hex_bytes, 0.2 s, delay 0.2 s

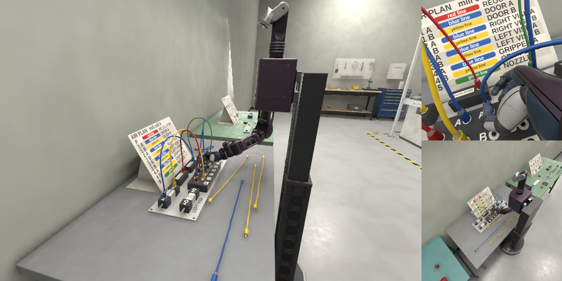R -39 462 981, -59 55 -59, -71 -1 70, 11, tips 14 23 90, 15 56 91, 6 37 62, -9 34 55, -18 33 50. Base. Camera 541, 1 31 95, 100 -2 0

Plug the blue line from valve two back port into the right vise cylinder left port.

7876B461D84B7D267EE0B800800800800800800800800800800800800800800800800800800
